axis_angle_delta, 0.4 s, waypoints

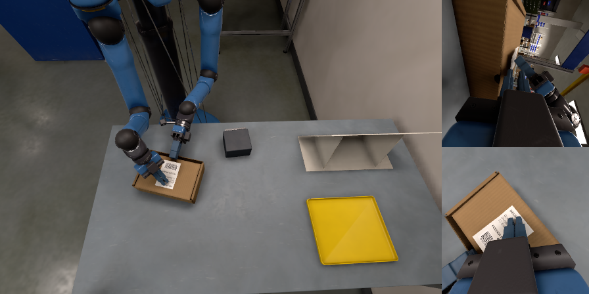R 583 -287 98, 56 17 -81, 29 -96 1, 5. L 505 -206 106, 72 -67 -21, 15 -14 98, 13. Base. Camera 914 -224 894, -39 24 -89, 50 87 2

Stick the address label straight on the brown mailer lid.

right position: -0.1 0.1 -0.1; rotation: 0.16 0.99 -0.04 0.8; gripper: 0.7
left position: -4.7 4.4 4.0; gripper: 6.6
